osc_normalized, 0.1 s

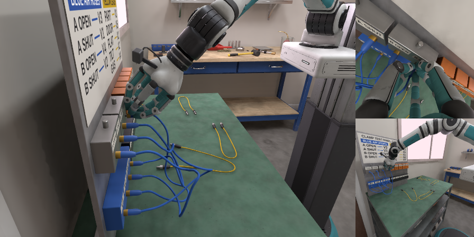R 747 484 288, 67 6 -74, -14 -97 -21, 10, tips 0 -12 147, 12 -4 147, 7 10 147, -7 13 148, -13 -6 148. Base. Camera 638 1001 520, 1 -90 -45, -100 -1 1

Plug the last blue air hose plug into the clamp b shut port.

[-0.003, 0.003, 0.002, 0.004, -0.042, -0.001, 0.80, 0.000, 0.000, 0.000, 0.000, 0.000, 0.000, 0.000, 0.000, 0.000, 0.000, -0.006, -0.006, 0.000, 0.000, 0.000, 0.000, 0.000, 0.000]
